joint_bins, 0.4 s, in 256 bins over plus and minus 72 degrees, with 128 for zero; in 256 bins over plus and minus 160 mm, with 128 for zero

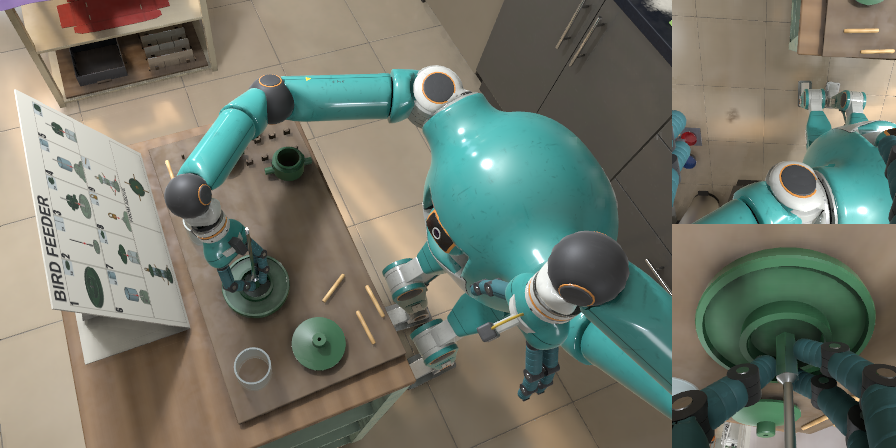R joints 108 46 -56 74 112 -97 -161, 534 -39 53, -28 37 -89, -79 -61 0, 7, tips 0 -13 146, 12 14 147, -12 8 147. L joints 38 135 41 104 -28 115 -37, 262 264 314, 0 0 -100, 0 -100 0, 126, tips 0 75 145, 12 -74 147, -12 -74 147. Torso joints 382. Base. Camera 597 357 1019, -23 -41 -88, -93 37 7

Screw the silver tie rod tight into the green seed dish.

124 150 125 169 112 163 215 0 128 139 123 128 118 124 128 119 123 128 128 128 127 128 129 128 255 128 128 128 128 128 128 128 128 128 127 128 128 128
